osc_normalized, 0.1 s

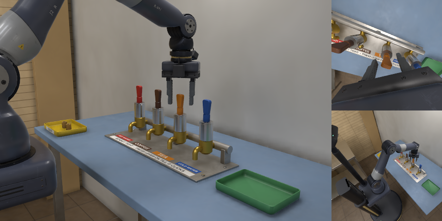R 588 5 171, -1 -1 -100, 62 -79 0, 56. Base. Camera -41 -728 360, 60 77 -22, 79 -61 0

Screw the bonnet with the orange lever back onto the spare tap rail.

[-0.001, -0.004, 0.078, 0.000, 0.000, 0.000, -0.01, 0.000, 0.000, 0.000]
